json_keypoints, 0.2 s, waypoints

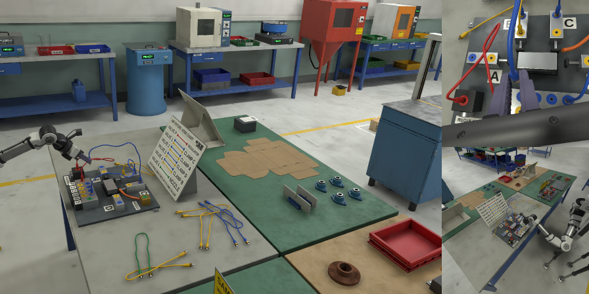R 632 417 176, 64 25 -73, 38 -93 2, 13. Base. Camera 612 -1235 1003, 34 84 -43, 93 -35 5
{"arm": {"points": [555.3, 386.9, 263.9, 625.5, 431.8, 176.0, 637.8, 401.7, 176.5]}, "base": [0.0, 0.0, 0.000]}

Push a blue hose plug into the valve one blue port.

{"arm": {"points": [538.9, 384.5, 218.2, 611.0, 424.2, 130.3, 618.7, 405.2, 130.4]}}
